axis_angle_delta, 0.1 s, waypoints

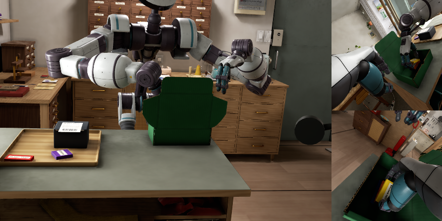R 733 -46 914, 0 0 -100, 10 100 0, 65, tips 21 15 153, 30 101 154, 5 101 154. L 674 186 1066, 26 -23 -94, -70 62 -34, 30, tips 21 -33 153, 30 -83 155, 6 -84 154. Base. Camera 2173 -510 1361, -93 27 -24, 27 96 6

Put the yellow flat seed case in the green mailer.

right position: 0.1 0.0 -0.2; rotation: 0.99 -0.13 -0.12 0.2; gripper: 8.0; thumb: 0.0 -0.9 0.0; index: 0.0 0.6 0.0; middle: 0.0 0.6 0.0
left position: 0.1 -0.1 0.0; rotation: -0.49 -0.37 -0.79 0.9; gripper: 3.0; thumb: 0.0 0.0 0.0; index: 0.0 0.0 0.0
base: 0.0 0.0 0.0
